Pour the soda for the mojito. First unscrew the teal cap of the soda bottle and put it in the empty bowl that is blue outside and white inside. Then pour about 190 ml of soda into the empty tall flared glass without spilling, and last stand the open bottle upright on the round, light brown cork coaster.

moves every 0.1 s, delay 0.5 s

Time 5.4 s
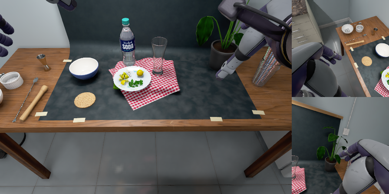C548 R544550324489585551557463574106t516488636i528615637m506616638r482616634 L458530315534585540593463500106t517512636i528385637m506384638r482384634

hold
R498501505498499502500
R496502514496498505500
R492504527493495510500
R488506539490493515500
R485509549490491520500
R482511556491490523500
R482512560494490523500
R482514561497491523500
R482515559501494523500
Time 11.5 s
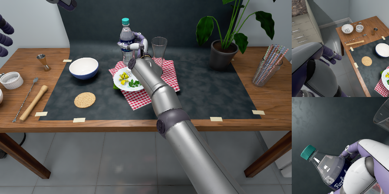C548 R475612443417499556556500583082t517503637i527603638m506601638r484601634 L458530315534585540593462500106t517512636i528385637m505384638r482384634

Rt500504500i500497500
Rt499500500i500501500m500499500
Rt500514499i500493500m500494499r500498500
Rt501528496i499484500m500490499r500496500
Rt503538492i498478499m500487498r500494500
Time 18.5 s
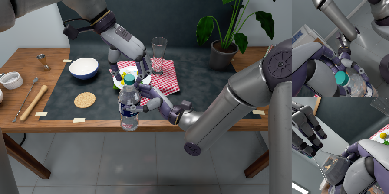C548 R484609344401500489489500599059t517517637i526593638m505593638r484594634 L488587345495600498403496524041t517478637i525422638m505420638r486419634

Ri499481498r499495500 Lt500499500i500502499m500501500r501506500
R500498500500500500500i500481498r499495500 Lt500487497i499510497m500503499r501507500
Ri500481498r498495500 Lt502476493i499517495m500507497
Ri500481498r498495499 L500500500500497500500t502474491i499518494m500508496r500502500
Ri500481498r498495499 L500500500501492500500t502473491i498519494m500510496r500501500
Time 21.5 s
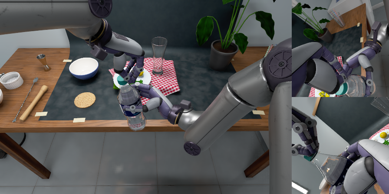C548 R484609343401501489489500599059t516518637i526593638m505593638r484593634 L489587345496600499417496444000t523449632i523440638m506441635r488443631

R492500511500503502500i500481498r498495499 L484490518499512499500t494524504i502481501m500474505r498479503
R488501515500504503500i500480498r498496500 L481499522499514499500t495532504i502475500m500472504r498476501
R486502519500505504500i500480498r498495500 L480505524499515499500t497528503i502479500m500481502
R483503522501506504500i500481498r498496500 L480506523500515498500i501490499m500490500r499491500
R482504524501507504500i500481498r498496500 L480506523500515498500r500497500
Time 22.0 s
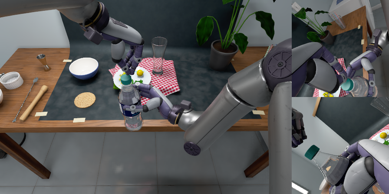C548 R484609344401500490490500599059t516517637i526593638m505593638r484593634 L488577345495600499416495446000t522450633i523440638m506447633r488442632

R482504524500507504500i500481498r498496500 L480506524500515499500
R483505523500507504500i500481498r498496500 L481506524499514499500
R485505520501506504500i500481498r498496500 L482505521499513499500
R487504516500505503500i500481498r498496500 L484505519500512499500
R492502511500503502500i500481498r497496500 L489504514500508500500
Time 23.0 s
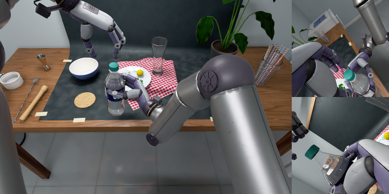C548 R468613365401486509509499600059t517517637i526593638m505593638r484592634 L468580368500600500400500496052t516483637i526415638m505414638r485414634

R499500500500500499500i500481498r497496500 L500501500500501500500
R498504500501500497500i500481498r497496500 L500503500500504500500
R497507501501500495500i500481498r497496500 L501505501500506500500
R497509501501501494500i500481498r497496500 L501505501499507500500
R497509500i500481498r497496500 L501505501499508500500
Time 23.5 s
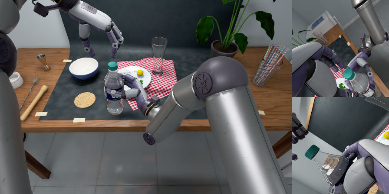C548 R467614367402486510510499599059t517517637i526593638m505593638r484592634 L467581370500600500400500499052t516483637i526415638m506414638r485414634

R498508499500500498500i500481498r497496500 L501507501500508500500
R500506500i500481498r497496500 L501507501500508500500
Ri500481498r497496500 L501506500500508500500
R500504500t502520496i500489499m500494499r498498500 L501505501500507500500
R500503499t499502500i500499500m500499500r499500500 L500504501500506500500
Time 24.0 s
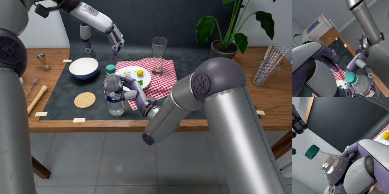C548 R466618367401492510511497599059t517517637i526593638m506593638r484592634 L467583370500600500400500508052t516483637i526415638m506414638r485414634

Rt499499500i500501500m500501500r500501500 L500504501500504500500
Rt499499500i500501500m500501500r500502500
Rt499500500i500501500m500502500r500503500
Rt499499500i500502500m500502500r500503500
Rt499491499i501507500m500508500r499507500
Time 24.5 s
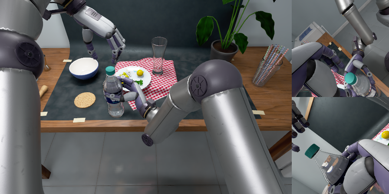C548 R465620367401493510510496599060t518517637i526594638m505593638r484592634 L467586371501600500402500522052t516483637i526415638m505414638r485414634

R501500500t498483499i501514500m500512500r499512500
Rt499477498i501516500m500516500r499513500
Rt500482499m500513500r499513500
Rt500492500i500505499r499509500
Rt500500501
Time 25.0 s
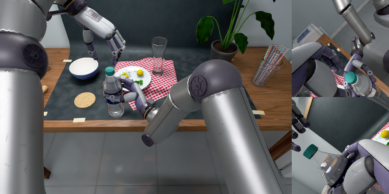C548 R466620367401493510510497599068t518512637i527597638m505596638r484596634 L467586371501600500403500524052t516483637i526415638m505414638r485414634

Ri500499500m500499500r500500499
R499501500500500499500 L500501499
R497504500499500498500r500499500 L500504498
R495506499498500498500 L500506496
R493509499498500497500 L500507495
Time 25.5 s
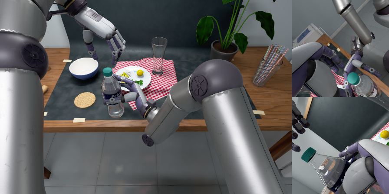C548 R466620367401493510510497599106t516487635i528615637m505615638r482615634 L467586371501600500403500524052t516483637i526415638m505414638r485414634

R493509499498500497500 L500507495
R494507500498500498500 L500506496
R496504500 L500504497
R499502500499500499500
L500500499
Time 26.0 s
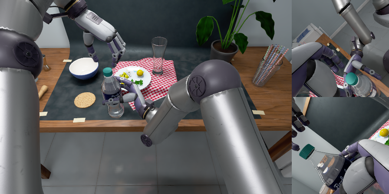C548 R464622366401496510510498599106t516489636i528613637m505614638r483614634 L467588370501600500403500524052t516483637i526415638m505414638r485414634

hold
Rt500507501i499493501m500495500r500496500 L500500500
hold
Rt500506500m500495500r500496500
Rt500504500i500496500m500495500r500496500
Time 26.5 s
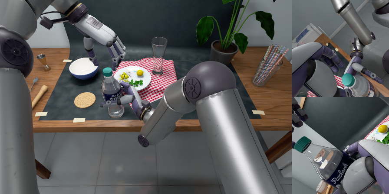C548 R462625366401500510510500599106t516489636i528613637m505614638r483614634 L467590368500600500403500524052t516483637i526415638m505414638r485414634

Rt500503500m500495500r500495500
Rt500504500i500497500m500495500r500495500
Rt500504500i500497500m500495500r500495500
Rt500504500i500497500m500495500r500495500
Rt500504500i500497500m500495500r500495500
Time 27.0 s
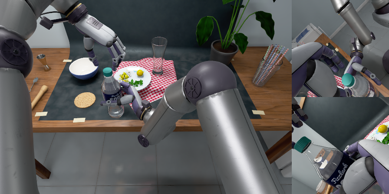C548 R462625366401500510510500599094t517497637i528606639m506608638r483610634 L467590368501600500403500524052t516483637i526415638m506414638r485414634

Rt500504500i500497500m500495500r500495500
Rt500504500i500497500m500495500r500495500
Rt500504500i500497500m500495500r500495500
Rt500504500i500497500m500495500r500495500
Rt500504500i500497500m500495500r500495500
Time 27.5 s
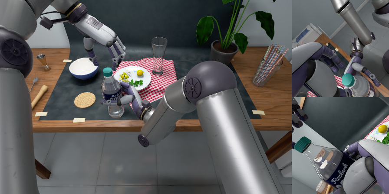C548 R462625366401500510510500599081t517503637i527601638m506600638r484602634 L467591368501600500403500524052t516483637i526415638m505414638r485414634

Rt500503500i500497500m500495500r500495500
Rt500504500i500497500m500499500r500501500
Ri500497500m500501500r500501500
Rt500504500i500497500
Rt500504500i500502500
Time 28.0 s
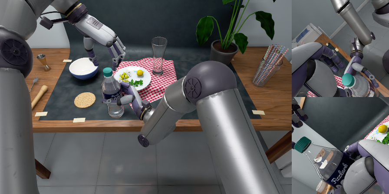C548 R462625366401500510510500599069t517509637i527597638m506592638r484594634 L467590368501600500403500524052t516483637i526415638m506414638r485414634

hold
Rt500510499i500493500m500496499r500498500
Rt501524496i499483499m500491499r500496500
Rt503536491i498476497m500487497r500494499
R500500500r500494499
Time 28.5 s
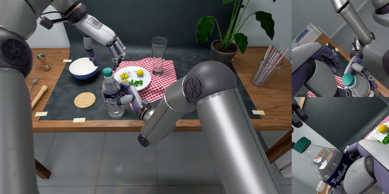C548 R462625366401500510510500599062t517514637i526594638m506592638r484594634 L467590368501600500403500524052t516483637i526415638m506414638r485414634

Rt503537489i498477496m500486497r500493499
Rt503537490 L500502499
Rr500494500 L501506498
L501509497
L501513497
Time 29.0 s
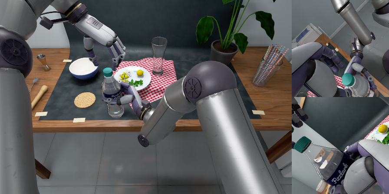C548 R462625366401500510510500599054t517518637i526590638m505588637r485591634 L467590368501600500403500524052t516483637i526415638m505414638r485414634

L500514498500501500500
L500511499
L500507499
hold
hold
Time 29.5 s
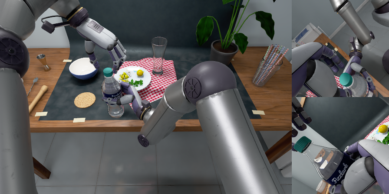C548 R462625366401500510510500599052t517519637i526588638m505587637r485590634 L468593367500600500403500524052t516483637i526415638m505414638r485414634

Lt500496500i500502500m500502500r500502500
Lt500494500i500505500m500505500r500505500
Lt500494500
Lt500495500i500505500m500505500r500505500
Lt500496500i500505500m500505500r500505500
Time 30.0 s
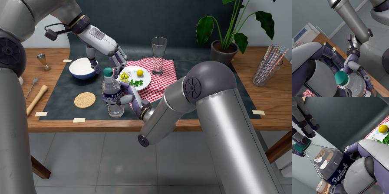C548 R462625366401500510510500599052t517519637i526588637m506587637r485590634 L468598367500600500403500525052t516483637i526415638m506414638r485414634

Lt500496500i500505500m500505500r500505500
Lt500496500i500505500m500505500r500505500
Lt500496500i500505500m500505500r500505500
Lt500496500i500505500m500505500r500505500
Lt500495500i500505500m500499500r500505500
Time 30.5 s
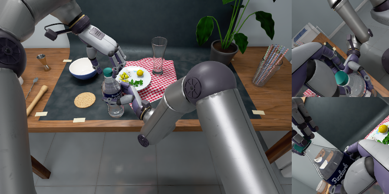C548 R462625366401500510510500599052t517519637i526588637m505587637r485590634 L468598367500600500403500525039t517476637i525421638m506421638r486420634

Lt500495499i500503499m500502499r500505500
Lt501481494i499510496m500506497
Lt502474491i499515495m500509497
Lm500509497
Li499516495m500510497r500501500
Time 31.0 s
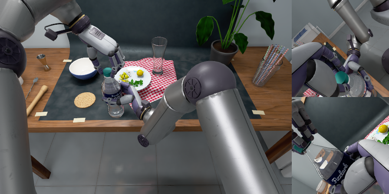C548 R462625366401500510510500599052t517519637i526588637m505587637r485590634 L468598366501600500403500525027t517471637i524428638m505427638r486428634

Rt503537489i499480497r500494499
hold
hold
L501500500500494500500
L501500500500488500500
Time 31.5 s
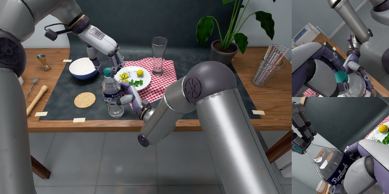C548 R462625366401500510510500599052t517519637i526588637m506587637r485590634 L468598367501600500403501525024t517468636i524428638m506427638r487433634

L500500500500486500500
L500500500500486501500t504474491i499516495m500511496
L500500500500486501500t506471489i499518494m500512495
L501500500500486500500t508467487i498519493m500514495
L500500500501486500500t510465486i498520493
R500500499 L500500500501486500500t512465486m500515494
L500500500500485500500
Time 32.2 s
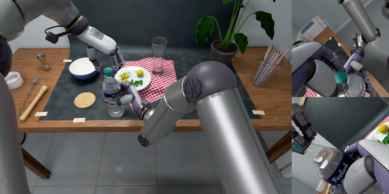C548 R462625366400499510510500600052t517519637i526589637m506587637r485590633 L468598366501600500400501509024t514468636i524429638m505426638r487433634

L500500500500485500500t515465485
L500500501501485500500
L500500501501485500500
Rt501535490i499478497r500494500 L500500501500485501500t512467486i499516494m500517493
L500500501500485501500t507468486i499516494m500520492r500506498
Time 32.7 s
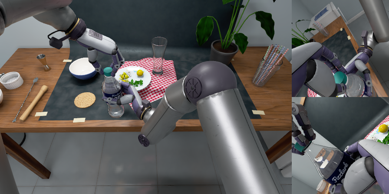C548 R462625366400499509509500600052t517520636i526589638m505587638r485590633 L468598366500600500401500484023t510468636i524432637m505426638r487433634

L500500501501486500500t497477490i499512495m500514496
Ri499478497m500489498r500495499 L499500500501487500500i499514495m500508498
L499500500500492501500t497483492i499515494m500507498
Lt497483491i499517493m500509497r500501500
L498500501500499500500t498482491i499518493m500509497r500501500
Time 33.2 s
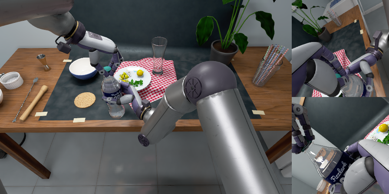C548 R461625366400500509509501600052t518520636i526590638m505586637r485588634 L469598366501600499411500455000t525449630i523439635m506434635r487435633

L498500500i498519493r500501500
Lt498481491i498519492m500508497r500501500
L499500500i498520491r500501500
L502500499t499480490i498521491m500509497r500501500
L505499498t499480489r500501500
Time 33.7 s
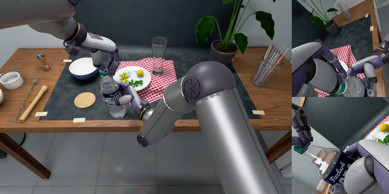C548 R461625366400500509509500600052t517519636i526589638m506586638r485588633 L469598366500600500417500444000t523447631i523438636m506438636r487439632

L507496497t499479489i498522491r500501500
L507492496i498523490m500508496r500501500
L505486497r500501500
L501482500500502501500i498523490
L498485501500509501500t498492496i499513495m500494502r499494501
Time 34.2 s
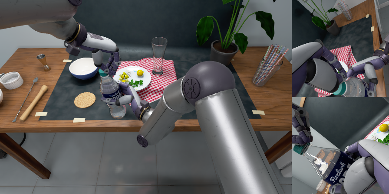C548 R461625366400500510510500600051t517519636i526589638m506585638r485588633 L470598366501600500417501444000t522446632i523437638m505441636r487441632

L496490502500517500500t496518504i501492500m500481505r498482502
L495495503499523499500t496530505i502479500m500469505r498477502
L495497503499526500500t496531504m500478502
L496499503499526500500t498522501i501485500m500485500r499488500
L495501503499526500500
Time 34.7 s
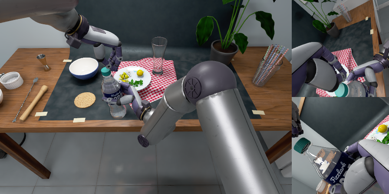C548 R462625366401500510510501599051t517519636i526589638m506585638r485588633 L472591365500600500416500446000t521446632i523437638m505449633r488442632

L495502503499526500500
L495502503500524500500
Ri499480497m500490497r499496500 L497502502500519500500
L498502501499514500500
L499501501499508500500
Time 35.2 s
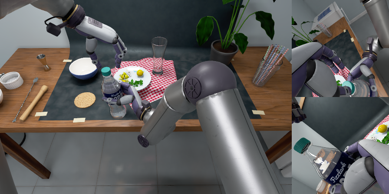C548 R462625366401499510510501599051t517519636i526589638m505585638r485588633 L470589366500600500401500488047t517480637i525416638m506417638r485416634

Ri499480497r499495500
hold
hold
L498504502499500498500
L497509504498500495500
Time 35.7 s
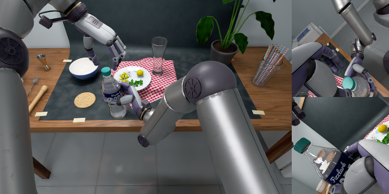C548 R462625366401499510510501599051t517519636i526589638m506585638r485588633 L468589367500600500403500524052t516483637i526414638m505415638r485414634

L496514504497500495500
Ri499480497r499495499 L498516503498500496500
L500515501499500497500
L500510500
Ri499480497r499495500 L500505500
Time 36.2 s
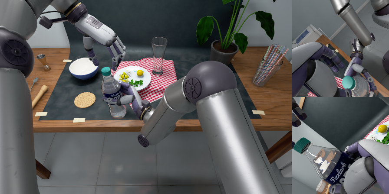C548 R462625366401500510510501599051t517519636i526589638m506585638r485587634 L467591368503600499403503525052t516483637i526414638m506415638r485414634

Ri499480497r499495500 L500502500
Ri499480497r499495500
Ri500480497r499495499 Lt500496500i500504500m500502500r500503500
Ri500480497r499495499 Lt500494500i499506500m500505500r500505500
Ri500480497r499495499 Lr500505500
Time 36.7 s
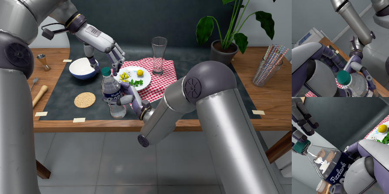C548 R462625366401499510510501599051t517519636i526589638m506585638r485587634 L467597369508600497404509525052t516483637i526414638m506415638r485414634

Ri500480497r499495499 Lt500496500i499506499m500504500r500506500
Ri500480497r499495499 Lt500496500i499506499m500504500r501506500
Ri500480497r499495500 Li499505500m500504500r501506500
Ri500480497r499496500 Lt500496500i500504500m500504500r501506500
Ri500480497r499495500 Lt500496500i500504500m500504500r501506500
